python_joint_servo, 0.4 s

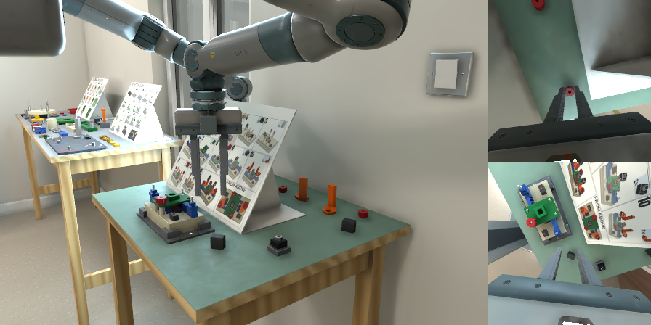R joints 70 36 -109 134 -124 81 43, 365 -142 113, 0 0 -100, 87 -49 0, 40. L joints 74 26 -110 71 -96 60 -47, 670 204 32, 0 0 -100, -100 10 0, 23. Torso joints 917. Base. Camera -1 -801 367, 55 80 -25, 83 -56 0
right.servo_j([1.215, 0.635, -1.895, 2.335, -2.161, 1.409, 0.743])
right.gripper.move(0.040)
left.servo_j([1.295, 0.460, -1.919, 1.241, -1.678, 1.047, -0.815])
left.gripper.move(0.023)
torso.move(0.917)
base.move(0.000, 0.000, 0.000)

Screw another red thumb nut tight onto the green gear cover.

right.servo_j([1.304, 0.824, -2.006, 2.176, -2.116, 1.184, 0.056])
left.servo_j([1.370, 0.503, -1.907, 1.352, -1.666, 1.109, -0.756])
left.gripper.move(0.017)
